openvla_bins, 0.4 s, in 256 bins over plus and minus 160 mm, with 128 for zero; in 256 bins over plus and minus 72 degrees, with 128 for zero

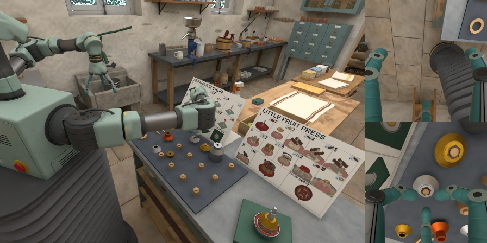R 72 69 1039, -4 83 55, -76 33 -56, 33, tips 0 -25 132, 21 12 132, -21 12 132. L -448 -184 1017, -4 83 55, 96 19 -21, 142, tips 0 82 147, 71 -41 147, -71 -41 147. Base. Camera 1550, 4 -83 -55

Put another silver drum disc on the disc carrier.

126 147 140 128 129 128 59 128 128 128 128 128 128 128 128 128 128 128 128 128 128 128 255 128 128 128 128 128 128 128 128 128 128 128 128
